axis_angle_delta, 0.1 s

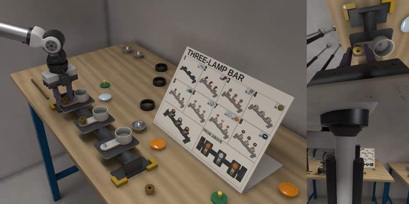R 563 189 82, 0 -1 -100, 100 8 0, 36. Base. Camera 233 -810 711, 50 68 -54, 80 -59 -1

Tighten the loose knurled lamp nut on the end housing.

position: 0.0 0.0 0.0; rotation: 0.00 0.00 1.00 26.5
base: 0.0 0.0 0.0
